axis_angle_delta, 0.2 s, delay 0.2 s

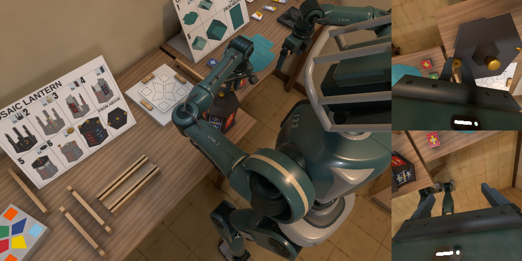R 343 -293 233, 0 0 -100, 0 -100 0, 110. L 421 -82 151, 0 -1 -100, 35 94 -1, 21. Base. Camera 18 544 1039, 34 -38 -86, -67 -74 6

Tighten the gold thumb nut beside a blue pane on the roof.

right position: 0.0 0.0 0.0
left position: 0.0 0.0 0.0; rotation: 0.00 0.00 -1.00 29.0; gripper: 1.5
base: 0.0 0.0 0.0
